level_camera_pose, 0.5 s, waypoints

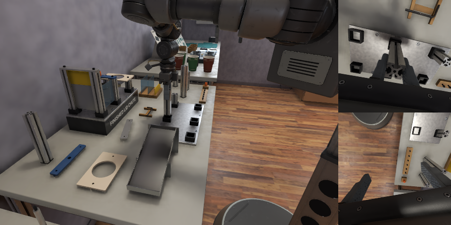R 295 145 1030, 0 100 0, -100 0 -9, 110. L -5 359 838, 0 100 0, 24 0 97, 30. Base. Camera 1301, 0 47 88, 100 -1 0
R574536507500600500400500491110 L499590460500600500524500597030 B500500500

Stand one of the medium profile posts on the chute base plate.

L499592459500600499524501597000
